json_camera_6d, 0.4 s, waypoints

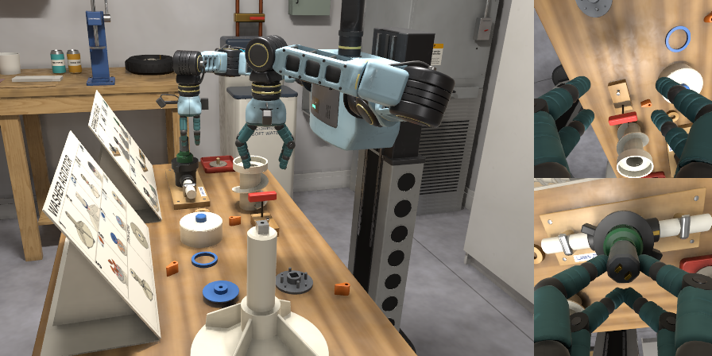R -221 -109 1395, -2 93 37, -14 -37 92, 21, tips 19 -18 131, 19 19 131, -19 5 130, -19 -4 130. L -4 -39 1023, -2 93 37, -100 -1 -3, 59, tips 19 38 131, 19 -38 131, -19 -38 131, -19 38 131. Base. Camera 568, 2 -93 -37
{"right": {"position": [-0.221, -0.109, 1.395], "rotation": [-0.990, 0.029, -0.136, -0.137, -0.367, 0.920], "gripper": 0.021, "thumb": [0.019, -0.018, 0.131], "index": [0.019, 0.019, 0.131], "middle": [-0.019, 0.005, 0.130], "ring": [-0.019, -0.004, 0.130]}, "left": {"position": [-0.004, -0.039, 1.023], "rotation": [0.020, 0.372, -0.928, -1.000, -0.012, -0.026], "gripper": 0.059, "thumb": [0.019, 0.038, 0.131], "index": [0.019, -0.038, 0.131], "middle": [-0.019, -0.038, 0.131], "ring": [-0.019, 0.038, 0.131]}, "base": [0.000, 0.000, 0.000]}

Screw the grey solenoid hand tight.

{"right": {"position": [-0.221, -0.107, 1.389], "rotation": [-0.979, -0.094, 0.181, 0.203, -0.358, 0.912], "gripper": 0.006, "thumb": [0.019, 0.008, 0.117], "index": [0.019, -0.019, 0.108], "middle": [-0.019, -0.028, 0.104], "ring": [-0.019, 0.030, 0.103]}, "left": {"position": [-0.005, -0.039, 1.024], "rotation": [0.020, 0.371, -0.928, -1.000, -0.012, -0.026], "gripper": 0.060, "thumb": [0.019, 0.037, 0.131], "index": [0.019, -0.037, 0.131], "middle": [-0.019, -0.037, 0.131], "ring": [-0.019, 0.037, 0.131]}, "base": [0.000, 0.000, 0.000]}
